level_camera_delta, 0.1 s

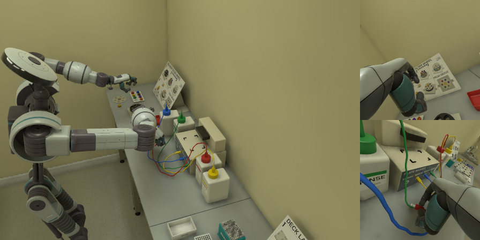R -148 1321 1653, 2 99 13, 72 8 -69, 0, tips 23 43 134, 27 71 136, 9 55 79. L -359 1150 2118, 46 83 31, -69 56 -46, 16, tips 24 -33 133, 26 -84 135, 9 -54 93. Base. Camera 1394, 0 56 83, 100 0 0

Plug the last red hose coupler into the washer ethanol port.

R498499489503517503499t503520489i504481487m500500500 L500500500500500500501t500500500i500500500m500500500
